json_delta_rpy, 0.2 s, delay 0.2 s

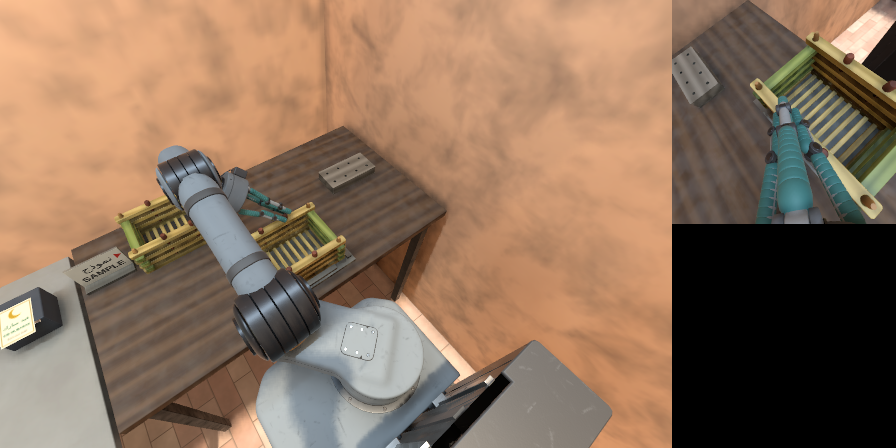R 551 -89 137, -37 -66 -65, -92 15 37, 18. Base. Camera -3 125 860, 48 -35 -80, -59 -80 0

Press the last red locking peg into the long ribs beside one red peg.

{"arm": {"grip": 0.00}}
